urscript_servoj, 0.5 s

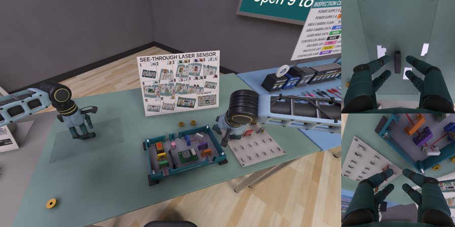R joints 104 57 -109 127 69 -83 12, 450 -222 108, 34 -18 -92, 49 87 1, 18, tips 19 -17 131, 19 17 131, -19 17 131, -19 -17 131. L joints 95 67 -107 93 91 -77 44, 484 381 51, 0 0 -100, -94 -34 0, 32, tips 18 24 131, 19 -24 131, -19 -24 131, -19 24 131. Torso joints 699. Base. Head 0 47. Camera 133 1 548, 68 0 -73, 0 -100 0
servoj([1.8098, 0.9924, -1.9087, 2.2217, 1.1978, -1.4472, 0.2091]) # right
rq_move(214) # right
set_thumb([0.019, -0.017, 0.131]) # right
set_index([0.019, 0.017, 0.131]) # right
set_middle([-0.019, 0.017, 0.131]) # right
set_ring([-0.019, -0.017, 0.131]) # right
servoj([1.6516, 1.1779, -1.8664, 1.6165, 1.5904, -1.3485, 0.7753]) # left
rq_move(183) # left
set_thumb([0.018, 0.024, 0.131]) # left
set_index([0.019, -0.024, 0.131]) # left
set_middle([-0.019, -0.024, 0.131]) # left
set_ring([-0.019, 0.024, 0.131]) # left
set_torso([0.699])
set_base([0.000, 0.000, 0.0000])
set_head([0.0013, 0.8197])

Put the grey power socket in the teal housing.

servoj([1.7977, 1.1085, -1.9291, 1.9267, 1.2113, -1.5287, 0.3481]) # right
rq_move(213) # right
set_ring([-0.019, -0.016, 0.131]) # right
servoj([1.6531, 1.1780, -1.8659, 1.6171, 1.5902, -1.3503, 0.7758]) # left
set_head([0.0024, 0.8201])
